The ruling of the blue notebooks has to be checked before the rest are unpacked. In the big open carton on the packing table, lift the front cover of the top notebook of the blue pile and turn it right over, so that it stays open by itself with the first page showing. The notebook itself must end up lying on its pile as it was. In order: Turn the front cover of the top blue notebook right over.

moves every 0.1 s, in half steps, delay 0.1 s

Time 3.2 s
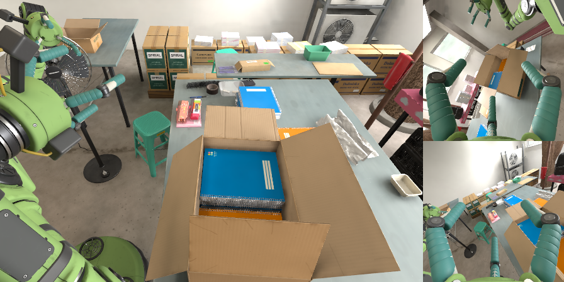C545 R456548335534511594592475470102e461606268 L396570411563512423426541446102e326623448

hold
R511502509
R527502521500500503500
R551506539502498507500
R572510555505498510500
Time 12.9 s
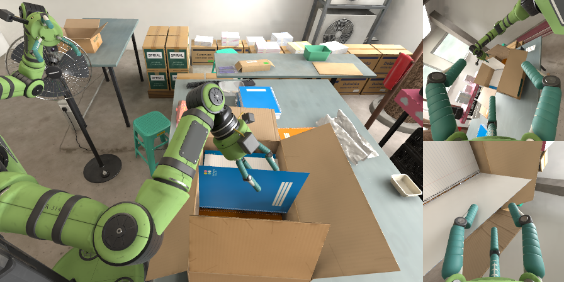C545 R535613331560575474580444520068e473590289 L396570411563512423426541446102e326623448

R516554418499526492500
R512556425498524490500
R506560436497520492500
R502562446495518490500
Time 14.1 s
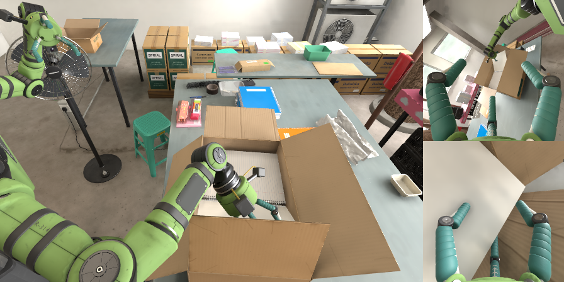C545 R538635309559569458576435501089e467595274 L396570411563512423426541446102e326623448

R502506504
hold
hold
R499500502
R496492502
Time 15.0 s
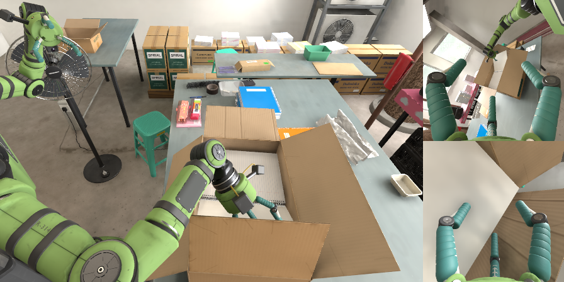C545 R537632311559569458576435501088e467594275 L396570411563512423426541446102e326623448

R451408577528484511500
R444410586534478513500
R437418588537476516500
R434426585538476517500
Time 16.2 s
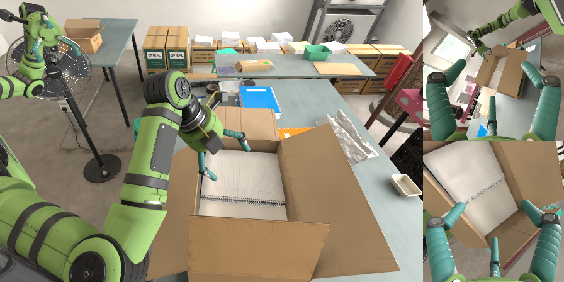C545 R514602340549586510587451498102e468588277 L396570411563512423426541446102e326623448

R500500500
hold
hold
hold
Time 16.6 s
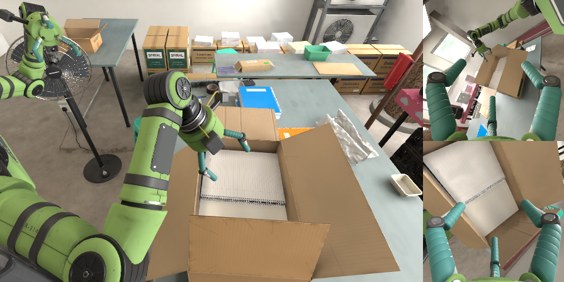C545 R514602340549587510587451497102e468588276 L396570411563512423426541446102e326623448

hold
hold
hold
hold
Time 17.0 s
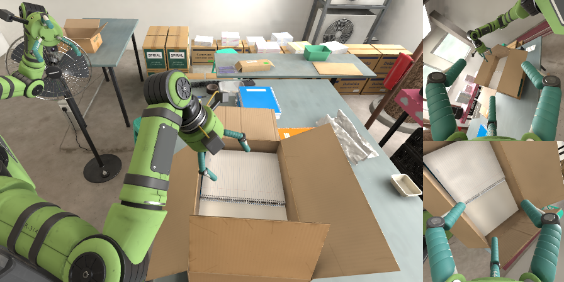C545 R514602340549587510587451497102e468588276 L396570411563512423426541446102e326623448

done
